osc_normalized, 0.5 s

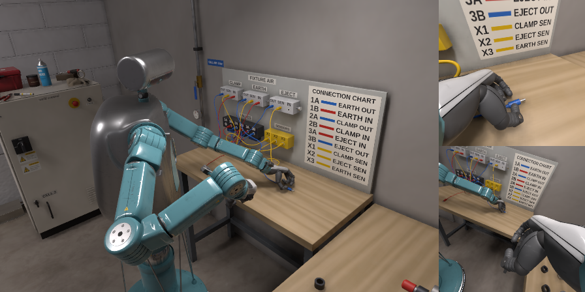R 312 -352 230, -18 39 -91, 91 42 0, 9, tips 18 30 106, 18 65 108, 6 43 74. L 650 -4 12, 28 -50 -82, -87 -50 0, 12, tips 17 -28 107, 18 -65 108, 6 -43 74. Base. Camera 116 -1127 790, 17 90 -41, 97 -22 -6

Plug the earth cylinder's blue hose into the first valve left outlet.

[0.000, 0.000, 0.000, 0.000, 0.000, 0.000, 0.80, 0.000, 0.000, 0.000, 0.000, 0.000, 0.000, 0.000, 0.000, 0.000, 0.004, -0.003, -0.091, 0.000, 0.000, 0.000, 0.76, 0.000, 0.000, 0.000, 0.000, 0.000, 0.000, 0.000, 0.000, 0.000, 0.000, 0.000, 0.000]
